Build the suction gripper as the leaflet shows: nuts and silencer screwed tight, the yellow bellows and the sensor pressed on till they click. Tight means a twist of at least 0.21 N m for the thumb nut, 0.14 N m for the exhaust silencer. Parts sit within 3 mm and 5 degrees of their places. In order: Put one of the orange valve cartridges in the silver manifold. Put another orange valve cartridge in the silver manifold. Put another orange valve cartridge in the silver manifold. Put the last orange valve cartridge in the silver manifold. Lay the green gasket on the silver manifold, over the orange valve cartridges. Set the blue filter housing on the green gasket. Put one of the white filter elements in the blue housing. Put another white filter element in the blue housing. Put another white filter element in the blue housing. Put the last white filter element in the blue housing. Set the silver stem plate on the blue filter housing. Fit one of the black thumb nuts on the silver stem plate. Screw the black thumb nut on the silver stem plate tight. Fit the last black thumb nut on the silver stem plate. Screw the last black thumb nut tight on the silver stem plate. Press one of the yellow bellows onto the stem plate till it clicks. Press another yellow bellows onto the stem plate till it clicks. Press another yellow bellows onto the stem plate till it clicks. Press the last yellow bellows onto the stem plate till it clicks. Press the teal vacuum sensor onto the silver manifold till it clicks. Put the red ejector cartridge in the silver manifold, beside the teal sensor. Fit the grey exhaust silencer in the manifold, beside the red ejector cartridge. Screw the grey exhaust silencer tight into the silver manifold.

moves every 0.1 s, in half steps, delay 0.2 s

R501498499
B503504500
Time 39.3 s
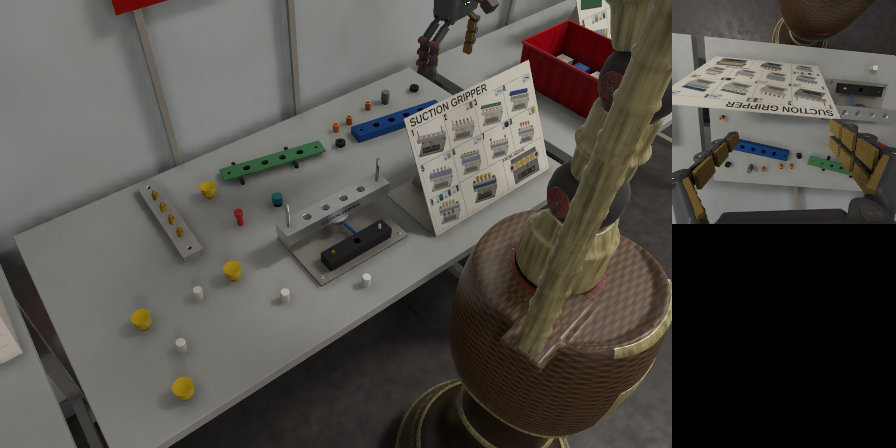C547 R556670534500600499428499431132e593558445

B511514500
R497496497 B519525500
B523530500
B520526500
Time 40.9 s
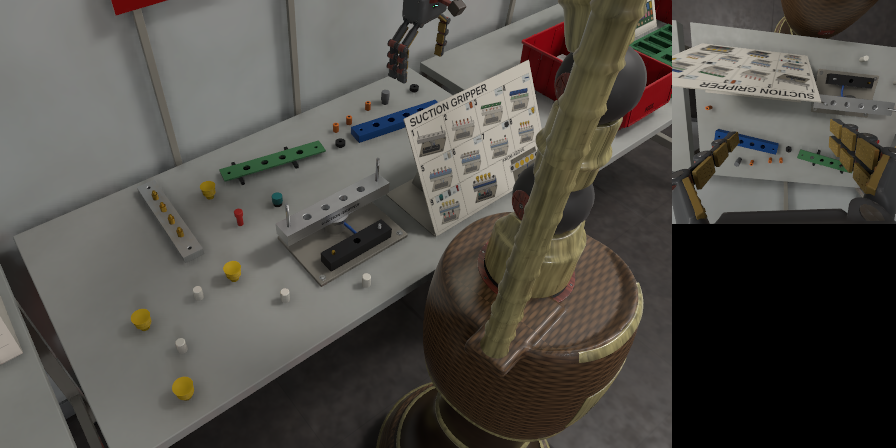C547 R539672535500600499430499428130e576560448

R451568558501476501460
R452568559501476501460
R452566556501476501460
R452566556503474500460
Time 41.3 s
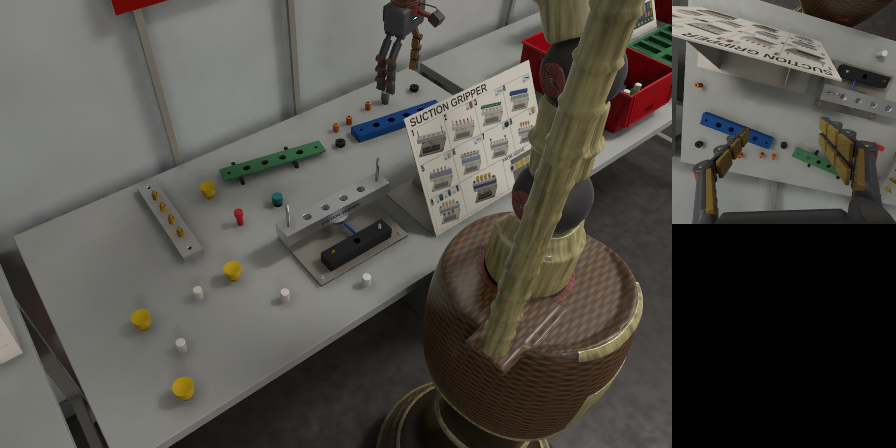C547 R529686547500600498443499418098e567566464

R451566558504474501460
R451568558503476503460
R451568558501476501460
R452568559501476501460
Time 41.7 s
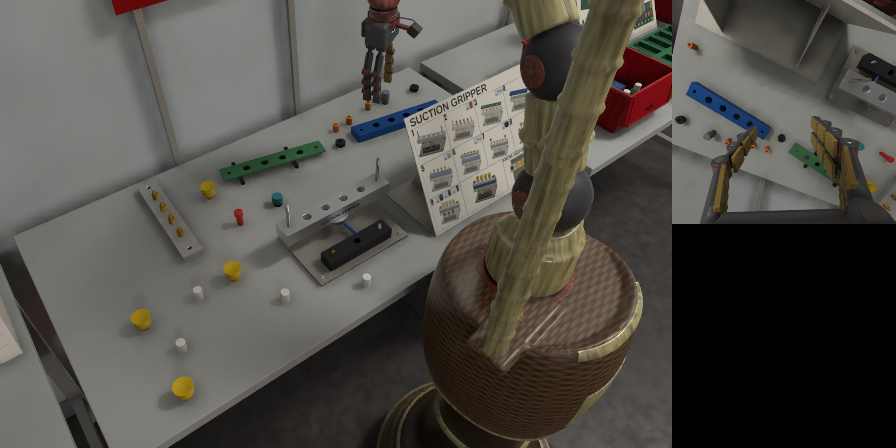C547 R518701559500600499458499409078e558576480

R451566561504476501468
R451566558504476501500
R451566558503474503500
R451566558501474501500
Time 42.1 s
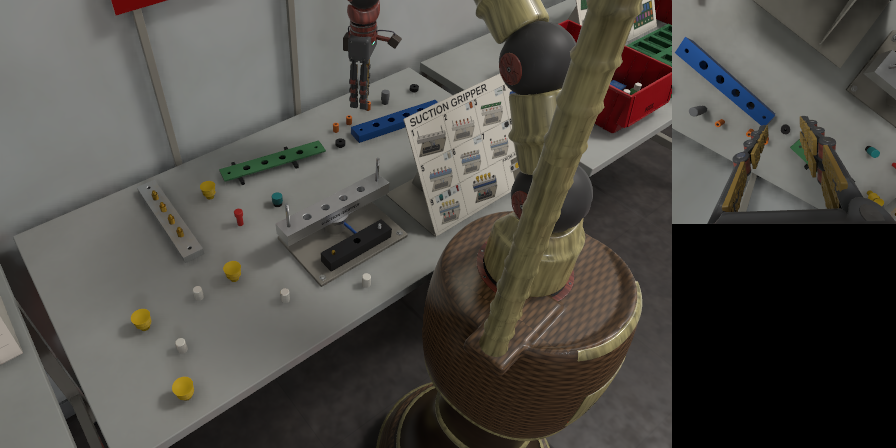C547 R508715572501600499474499403042e550590493

R452566559501476501500
R452566556503476500500
R460562547504480501500
R469554537503484503500
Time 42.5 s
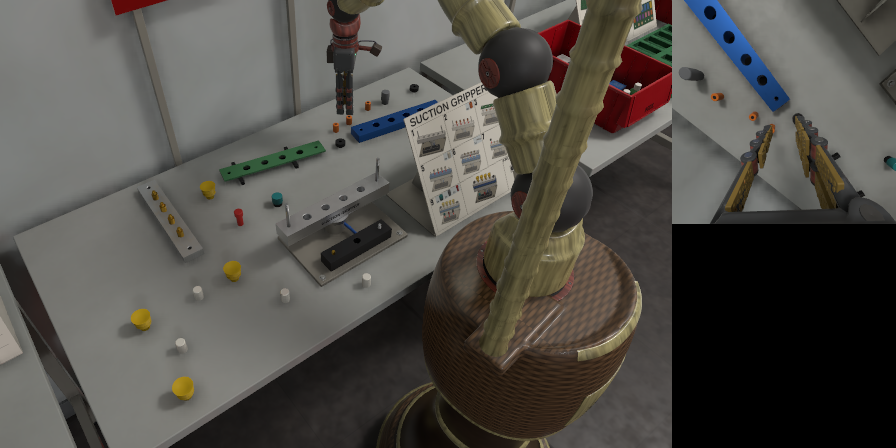C547 R498730584501600498492498400037e541607505

R483540522503490503500
R491524510
R497510503
R499502501501498501500
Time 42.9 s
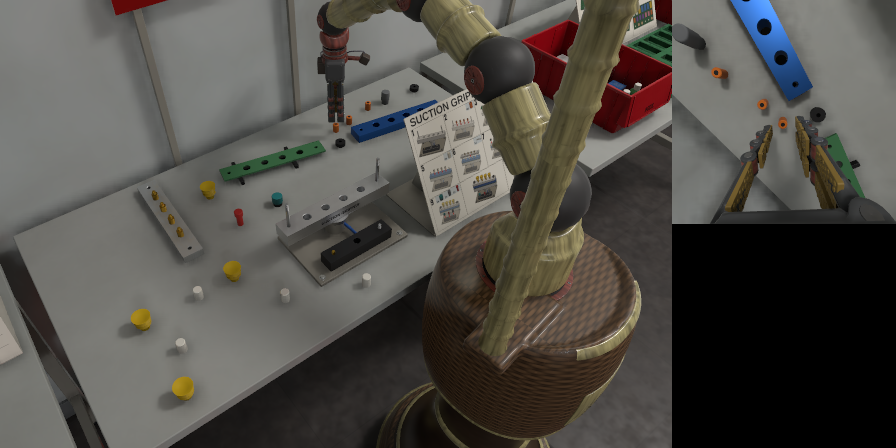C547 R493740590501600499499499400037e538618510

hold
hold
R500496497
hold
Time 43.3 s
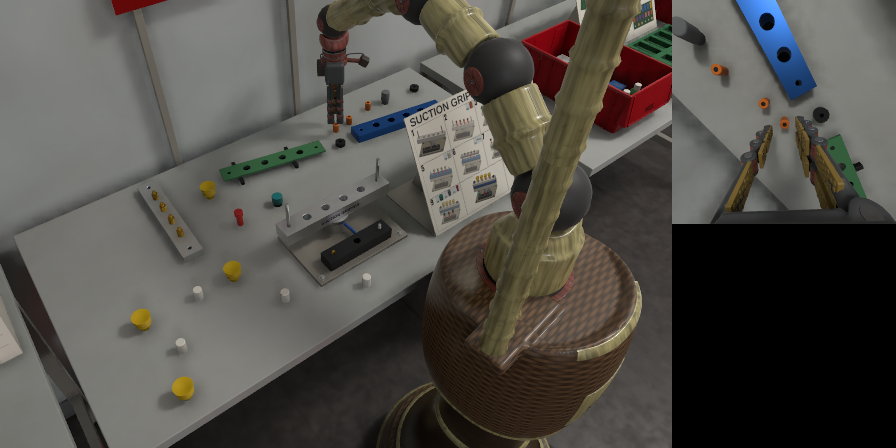C547 R493741590500600499500499400037e538618511

hold
hold
R501494496
R501492496
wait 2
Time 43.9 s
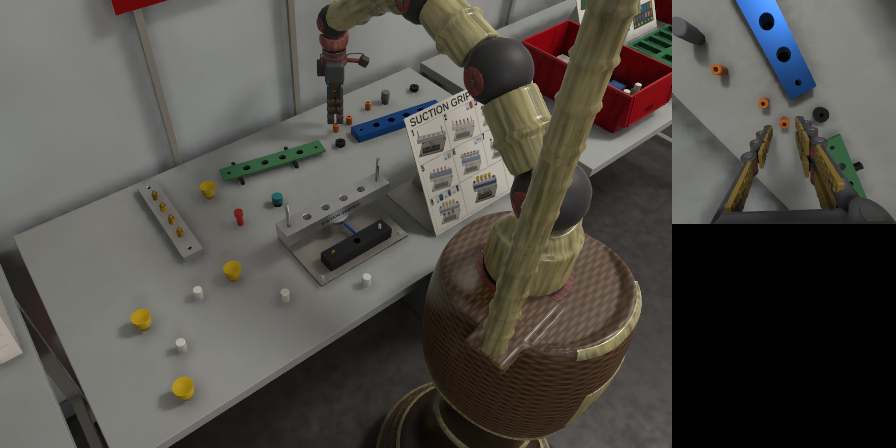C547 R493740590500600500500500400037e538618511

R501496496
hold
R500496497501500499491
R500500497
R500506497
R503520497
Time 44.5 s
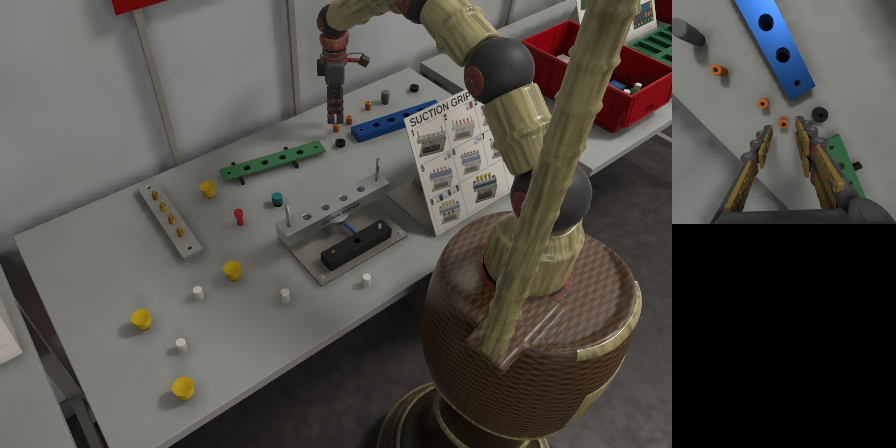C547 R492740590501600500500500400037e538618510

R503530497
R503532497
R500522497
R500508497
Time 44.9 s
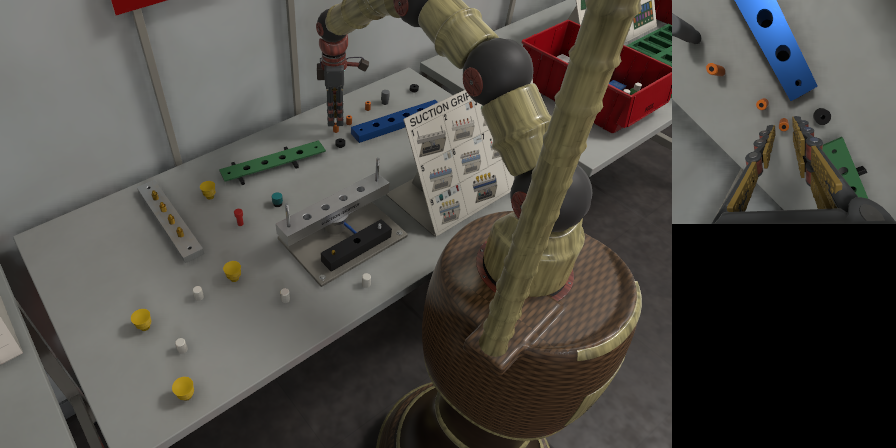C547 R493746589501600500500500400028e537621512

R501502496
hold
hold
hold
